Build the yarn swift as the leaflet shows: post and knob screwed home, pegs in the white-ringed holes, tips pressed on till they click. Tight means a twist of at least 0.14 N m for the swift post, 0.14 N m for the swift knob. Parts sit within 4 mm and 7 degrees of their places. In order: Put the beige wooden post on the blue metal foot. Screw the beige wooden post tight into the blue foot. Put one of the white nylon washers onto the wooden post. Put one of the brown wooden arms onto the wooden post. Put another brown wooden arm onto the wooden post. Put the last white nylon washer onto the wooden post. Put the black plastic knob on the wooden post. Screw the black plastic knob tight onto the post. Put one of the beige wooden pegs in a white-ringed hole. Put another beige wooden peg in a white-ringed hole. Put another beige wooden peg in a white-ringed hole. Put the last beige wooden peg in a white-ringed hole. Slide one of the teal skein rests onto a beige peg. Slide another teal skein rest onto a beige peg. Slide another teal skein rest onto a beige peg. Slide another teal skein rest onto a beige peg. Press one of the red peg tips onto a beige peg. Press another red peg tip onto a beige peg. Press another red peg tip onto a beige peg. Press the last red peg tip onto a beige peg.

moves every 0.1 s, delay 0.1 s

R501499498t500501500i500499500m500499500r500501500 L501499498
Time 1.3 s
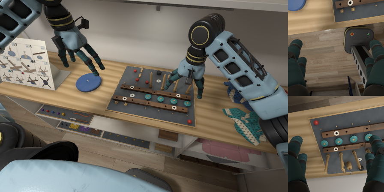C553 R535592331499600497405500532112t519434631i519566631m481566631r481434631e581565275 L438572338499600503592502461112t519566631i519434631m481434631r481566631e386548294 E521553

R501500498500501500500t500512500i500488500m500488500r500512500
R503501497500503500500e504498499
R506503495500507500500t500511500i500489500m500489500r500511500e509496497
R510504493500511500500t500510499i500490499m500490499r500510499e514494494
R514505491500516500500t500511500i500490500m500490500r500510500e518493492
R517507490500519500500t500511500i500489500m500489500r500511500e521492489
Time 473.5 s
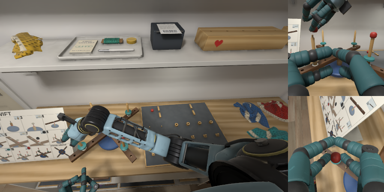C546 R420624309426566511512497599000t519492627i519504626m481515631r481484631e528613287 L437634278500481598600503501000t501500633i519487605m481487606r481513605e441601158 E476546

R497503500
hold
hold
hold
hold
R501500499
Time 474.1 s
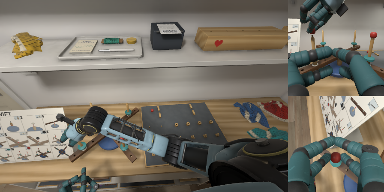C546 R418626310426566511512497599000t519492627i519504626m481515631r481484631e527612287 L437634278500481598600503501000t501500633i519487605m481487606r481513605e441601158 E476546

R501501499
R501502499
R501503500
R501504500
R501504500
R501504499
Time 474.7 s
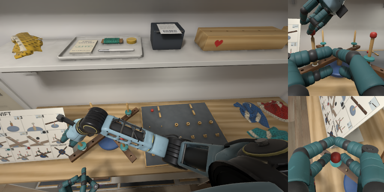C546 R418627310426566511512497599000t519492627i519504626m481515631r481484631e527613287 L437634278500481598600503501000t501500633i519487605m481487606r481513605e441601158 E476546

R502504499
R502504499
R502504499
hold
hold
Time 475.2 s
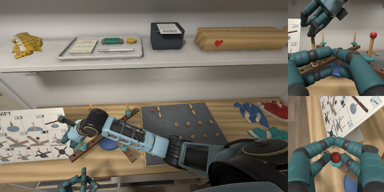C546 R418629309426566511512497599000t519492627i519504626m481515631r481484631e528613286 L437634278500481598600503501000t501500633i519487605m481487606r481513605e441601158 E476546

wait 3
R501501500
R501502500
R501503499
R501504499
R501504499
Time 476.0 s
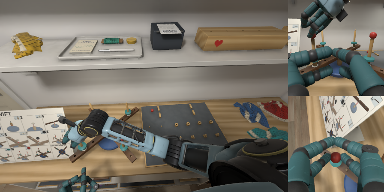C546 R418629309426566511512497599000t519492627i519504626m481515631r481484631e528613286 L437634278500481598600503501000t501500633i519487605m481487606r481513605e441601158 E476546

R501505499
R501505500
R501505500e502499502
R501505500
R502505501r500524489
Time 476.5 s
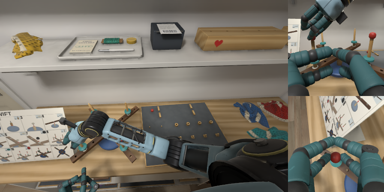C546 R418631309425566511512497599000t519492627i519504626m481515630r481483631e528614286 L437634278500481598600503501000t501500633i519487605m481487606r481513605e440601158 E476546

R501505500
R501505500
hold
hold
hold
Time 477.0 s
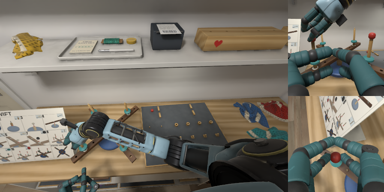C547 R423633309425566511512497599000t519492627i519504626m481515630r481483631e533614285 L442634277500481598600503500000t501500633i519487605m481487606r481513605e445602158 E476546

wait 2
R501501501i500491496
R501499501i500491496
R501496501i500491495
R501494500
R501492500i500492495m500477489r500523489
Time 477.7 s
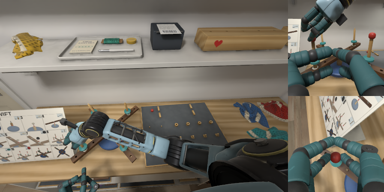C546 R418632310426566511512497599000t519492627i519503626m481515630r481483631e528614286 L437634278500481598600503501000t501500633i519487605m481487606r481513605e440601159 E476546

R501491500
R501490500i500492496
R501490500
R501491499
R501493499
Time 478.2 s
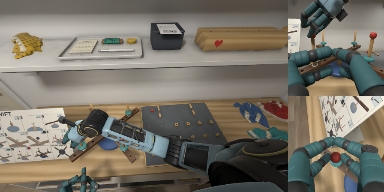C546 R418629310426566511512497599000t519492627i519504626m481515630r481484631e528613287 L437634278500481598600503501000t501500633i519487605m481487606r481513605e440601158 E476546

R501495499
hold
hold
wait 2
R501501499
R501503499t500505498i500492496
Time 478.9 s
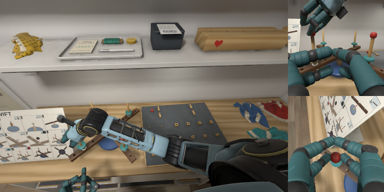C546 R418628309426566511512497599000t519492627i519504626m481515630r481484631e527613287 L437634278500481598600503501000t501500633i519487605m481487606r481513605e441601158 E476546

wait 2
Rm500478490r500522490
hold
Ri500493496
hold
Rt500504498
Rt500499500i500500499m500486494r500514494
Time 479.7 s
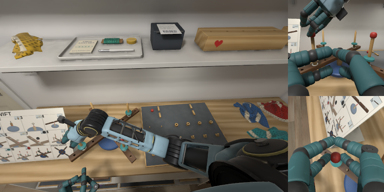C546 R418629309426566511512497599000t519492627i519504626m481515630r481484631e528613287 L437634278500481598600503501000t501500633i519487605m481487606r481513605e441601158 E476546

Rt500488503i500514504m500501499r500500499
Rt500481503i500523505m500512500r500490500
Rt500483503i500522505m500514501r500488501
Ri500515502m500513500r500488500
Rm500506500r500494500
Rr500498500
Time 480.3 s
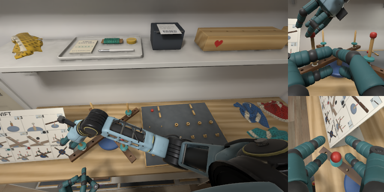C546 R418629309426566511512497599035t519473631i519525631m481527631r481473631e528613287 L437634278500481598600503501000t501500633i519487605m481487606r481513605e441601158 E476546

Rr500501500
Rm500499500
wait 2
R506498499
R511496498
R520491496
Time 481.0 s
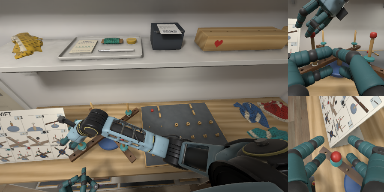C546 R419628309426566511512497599039t519472631i519528631m481528631r481472631e528613287 L437634278500481598600503501000t501500633i519487605m481487606r481513605e441601158 E476546

R528489496
R536489498500503500500
R540493502499505500500
R542496512499509500500
R541499523499511500500e532505500
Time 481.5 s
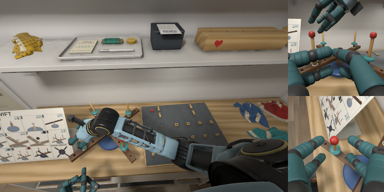C546 R430625309426566513515497599039t519472631i519528631m481528631r481472631e536616286 L437634278500481598600503501000t501500633i519487605m481487606r481513605e440601158 E476546

R540500534500512500500
R540500541500513500500
R540499545500513500500
R540499544500513500500
R541500539500513500500
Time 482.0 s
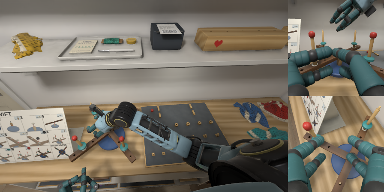C547 R450625322429565525531498595039t519472631i519528631m481528631r481472631e552617285 L442635277500481598600503500000t501500633i519487605m481487606r481513605e445602157 E476546

R542502533500514499500
R545505527501514499500
R547507523501514499500e533501491
R549511520501514500500
R550514519500514500500
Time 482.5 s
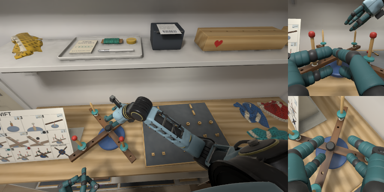C547 R467627334434566537547498588039t519472631i519528631m481528631r481472631e562618284 L442635277500481598600503500000t501500633i519487605m481487606r481513605e445602157 E476546

R550516518500514500500
R550518517500514499500
R547520517500515499500
R545521518500515500500e526496482
R541521521500514500500
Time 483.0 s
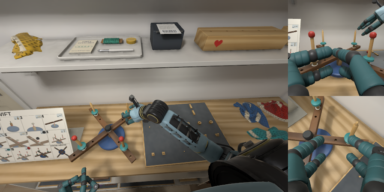C546 R481633342442566548563498578039t519472631i519528631m481528631r481472631e571617278 L437634278500481598600503501000t501500633i519487605m481487606r481513605e440601158 E476546

R538521525501514500500
R536521529501514499500
R535521532501514499500
R535522535500514499500
R534524537500513500500
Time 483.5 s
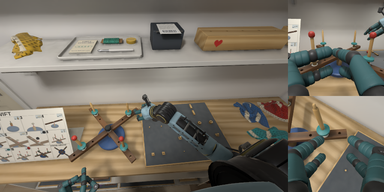C546 R495641353452565558576498565039t519472631i519528631m481528631r481472631e577616273 L437634278500481598600503501000t501500633i519487605m481487606r481513605e440601158 E476546

R532525539500513500500
R531526540500513500500e494501506
R527527539500514499500
R523529539500514499500
R517530538501514500500
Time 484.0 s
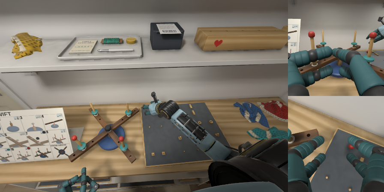C546 R507651368463566565586498551039t519472631i519528631m481528631r481472631e575616274 L437634278500481598600503501000t501500633i519487605m481487606r481513605e440601158 E476546

R513533537501513500500
R509536535501511500500
R505539532500509500500e473502518
R503540523500507499500
R501538513
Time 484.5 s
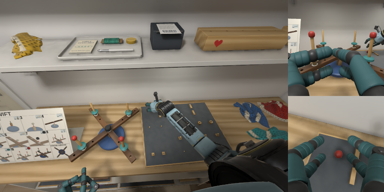C546 R512665382473566570593498537039t519472631i519528631m481528631r481472631e566618279 L437634278500481598600503501000t501500633i519487605m481487606r481513605e440601158 E476546

R500531505
R499522501
R499513499
hold
hold
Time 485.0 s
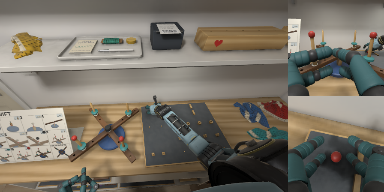C546 R512675385475566571594497535039t519472631i519528631m481528631r481472631e561618282 L437634278500481598600503501000t501500633i519487605m481487606r481513605e440601158 E476546

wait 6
R499499500
hold
hold
R500500499
hold
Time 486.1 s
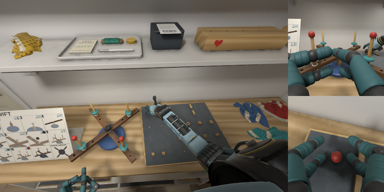C546 R512676385476566571594497535039t519472631i519528631m481528631r481472631e560618282 L437634278500481598600503501000t501500633i519487605m481487606r481513605e440601158 E476546

hold
R501501500t500503500i500496500m500496500r500504500
R501502500t500511497i500483496m500484496r500517496
Rt500504499i500494499m500494499r500506499
R500501500t500513496i500481494m500481494r500519494
Rt500496502i500506502m500505502r500494502
Rt500496502m500507502
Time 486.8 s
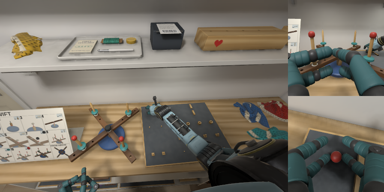C546 R512676385476566571594497535021t519480629i519517629m481518629r481482629e560618282 L437634278500481598600503501000t501500633i519487605m481487606r481513605e440601158 E476546

Rm500509502r500491502
Rm500505501r500495501
Rt500505500i500496500m500495501r500504500
Ri500495500m500489500r500511500
Rt500505500
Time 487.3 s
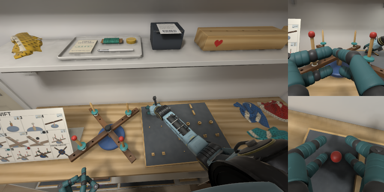C546 R519675385476566571594497534029t519477631i519523631m481524631r481476631e566616282 L443632279500481598600503500000t501500633i519487605m481487606r481513605e446599159 E476546

Rt500505500i500495500m500495500r500505500
Rt500505500i500495500m500501500r500499500
Rt500502500i500498500m500498499r500502499
Rt500504498i500493497m500490496r500511496
Rt500509496i500486494m500481493r500520493
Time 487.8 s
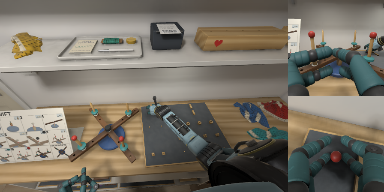C546 R512676385476566571594497535014t519485631i519516631m481518631r481482632e560618282 L437634278500481598600503501000t501500633i519487605m481487606r481513605e440601158 E476546

Rt500513494i500480490m500476489r500525489
Rt500511495i500483492m500474488r500525488
Rt500505497i500491495m500476489r500524489
Rt500503498i500494497m500478490r500521490
Rt500502499i500496498m500480492r500520492
Rm500481492r500519492
Rt500503499i500495498m500479491r500520491
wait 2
Rm500480491
hold
Ri500496498m500480492
hold
Rt500503499r500519492
hold
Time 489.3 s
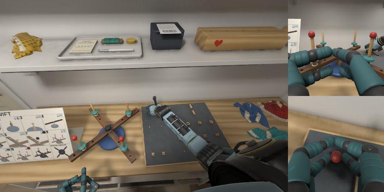C546 R512676385476566571594497535000t519492628i519504626m481516631r481484631e560618282 L437634278500481598600503501000t501500633i519487605m481487606r481513605e440601158 E476546

Rm500481492
R500495499
R500490499t500502499i500497498r500518492
R500480499m500482492
R500471498500499500500i500497499m500482493
R499464494500497500500i500497499e517496499
R497460488500494500500m500481492
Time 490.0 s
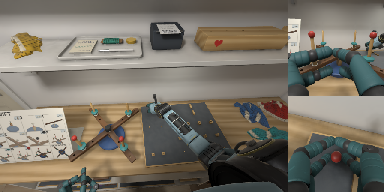C546 R519669385476566571594497534000t519492628i519505626m481516631r481484631e568616281 L443632279500481598600503500000t501500633i519487605m481487606r481513605e446599159 E476546

R493458478500492500500i500496498
R490458469500491500500
R487460461500490500500
R484462457500490500500
R482464456500490500500e519497485
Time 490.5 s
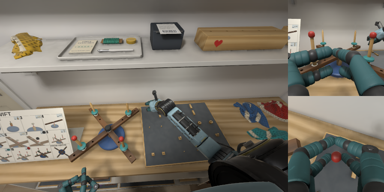C546 R516653375469566569590497544000t519492628i519505626m481516631r481484631e576615278 L443632279501481598600503500000t501500633i519487605m481487606r481513605e446600159 E476546

R480466457500490501500r500518492
R478467461500490501500
R476468466500489501500
R471468469500489500500
R467469471500489500500
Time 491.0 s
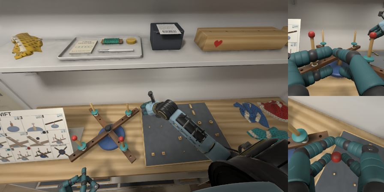C547 R506643359460565564583497555000t519492628i519505626m481516631r481485631e580617273 L441635277500481598600503500000t501500633i519487605m481487606r481513605e445602157 E476546

R461469472500489500500e488502512
R457471473500489500500
R453472475500489500500r500518492
R452475477500489500500
R451478481500489500500
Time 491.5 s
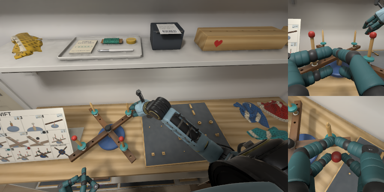C546 R485631350451566558575497567000t519492628i519505626m481516631r481485631e570617277 L437634278500481598600503501000t501500633i519487605m481487606r481513605e440601158 E476546

R451481486500489501500
R451485492500490501500
R452489497500490501500e466496521
R452493501500491500500t500503499
R453495503500492500500
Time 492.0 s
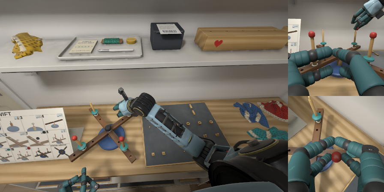C546 R466625346444566551565497576000t519492628i519505626m481516631r481485631e557618284 L437634278500481598600503501000t501500633i519487605m481487606r481513605e440601158 E476546

R452496506500493500500
R452497508500494501500t500502499
R451497510500494501500
R450498512500494501500i500497499m500482493r500517493
R449498516500494501500
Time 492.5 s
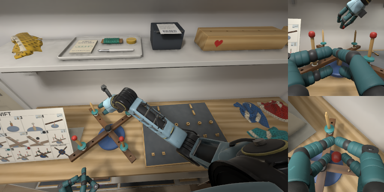C546 R447624349440566545558497581000t519492628i519505626m481516631r481485631e542614291 L437634278500481598600503501000t501500633i519487605m481487606r481513605e440601158 E476546

R449497519500494501500
R452498520500495501500i500497498
R457498520500495500500
R467499516
R477499512501497501500
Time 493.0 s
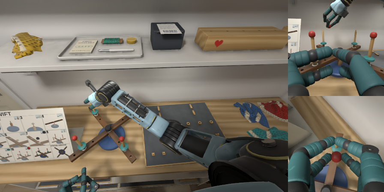C546 R435622357437566541552497585000t519492628i519505626m481516631r481485631e533604297 L443632279500481598600503500000t501500633i519487605m481487606r481513605e446599158 E476546

R487499507m500482492r500518492
Ri500496498m500481492
hold
Rt500503499
hold
hold
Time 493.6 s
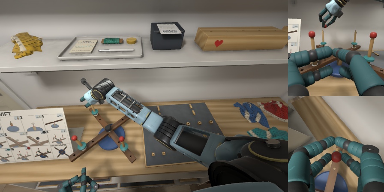C546 R430622359436565540550497586000t519492628i519505626m481516631r481485631e527599299 L443632279500481598600503500000t501500633i519487605m481487606r481513605e446599158 E476546

Rt500502499
R502499500
Ri500497499m500482493r500517493
R503499500
hold
Rm500482492
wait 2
R500500500m500482493
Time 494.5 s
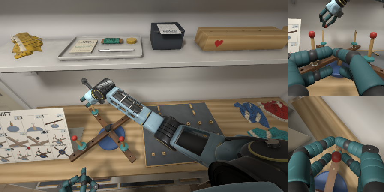C546 R431622360436565540551497586000t519492628i519505627m481516631r481485631e527600299 L443632279500481598600503500000t501500633i519487605m481487606r481513605e446599158 E476546

R498500501
R496500502
R494500504
R493501505
R492502506
R493504505
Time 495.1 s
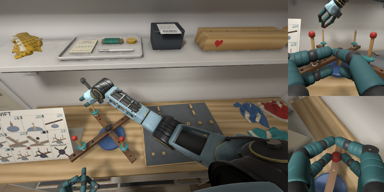C546 R429622361436565540550497586000t519492628i519505627m481516631r481485631e526598300 L443632279500481598600503500000t501500633i519487605m481487606r481513605e446599158 E476546

R494504504
R496504503
R498504502
R499502501500500500500
hold
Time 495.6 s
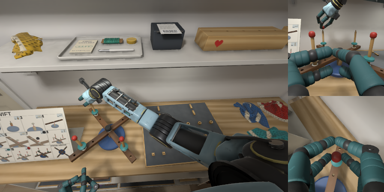C546 R426624363436565540550497586000t519492628i519505627m481516631r481485631e523596300 L443632279500481598600503500000t501500633i519487605m481487606r481513605e446599158 E476546

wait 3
R502499499
R503499498
R503500498
R502501498
R502502499
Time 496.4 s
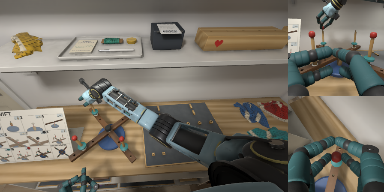C546 R426624363436565540550497586000t519492628i519505627m481516631r481485631e523596300 L443632279500481598600503500000t501500633i519487605m481487606r481513605e446599158 E476546

R501503499
R501504499
R501504499
R501504499
R501504499
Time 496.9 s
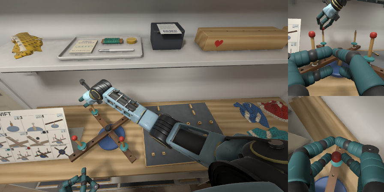C546 R426626363436566540551497586000t519492628i519505627m481516631r481485631e523596300 L443632279500481598600503500000t501500633i519487605m481487606r481513605e446599158 E476546

R501504499
hold
hold
hold
hold
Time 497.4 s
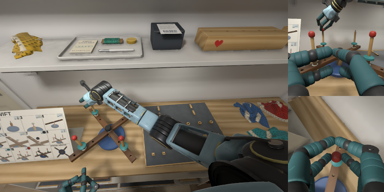C546 R426627363436566540550497586000t519492628i519505627m481516631r481485631e523596299 L443632279500481598600503500000t501500633i519487605m481487606r481513605e446599158 E476546

hold
R502500500
R502502500
R502503500e502499503
R501504499
R501504499
R501505499
R501505500
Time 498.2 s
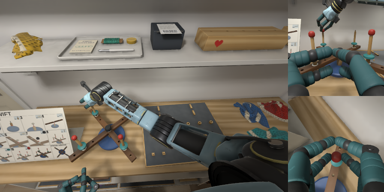C546 R426628363436565540550497586000t519492628i519505627m481516631r481485631e524596300 L443632279500481598600503500000t501500633i519487605m481487606r481513605e446599158 E476546

R501505500
R502505500
R502505499
R502505499
R501505499
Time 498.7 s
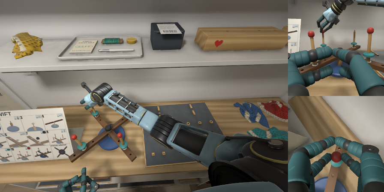C546 R419632362435565539550497587000t519492628i519505627m481516631r481485631e517598299 L437634278500481598600503501000t501500633i519487605m481487606r481513605e441601158 E476546

hold
hold
R501503500
hold
hold
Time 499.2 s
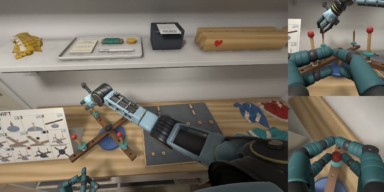C546 R419632362435565539550497587000t519492628i519505627m481516631r481485631e517598300 L437634278500481598600503501000t501500633i519487605m481487606r481513605e440601158 E476546

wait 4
R501501499
R501499500
R501496500
R501494500
R501492499
